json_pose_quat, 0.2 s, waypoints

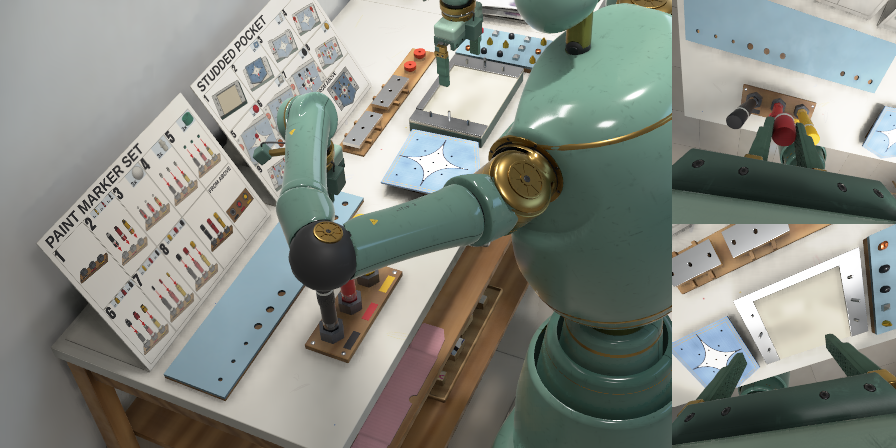R 466 -242 143, 0 0 -100, 0 -100 0, 110. L 399 308 210, 1 0 -100, 17 -99 0, 28. Base. Camera -441 1212 1379, 48 -54 -69, -81 -58 -11
{"right": {"position": [0.466, -0.242, 0.143], "rotation": [0.001, 1.000, 0.001, 0.000], "gripper": 0.110}, "left": {"position": [0.399, 0.308, 0.210], "rotation": [0.001, -0.996, -0.084, -0.005], "gripper": 0.028}, "base": [0.000, 0.000, 0.000]}

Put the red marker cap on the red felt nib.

{"left": {"position": [0.370, 0.312, 0.202], "rotation": [0.002, -0.996, -0.084, 0.001], "gripper": 0.000}}
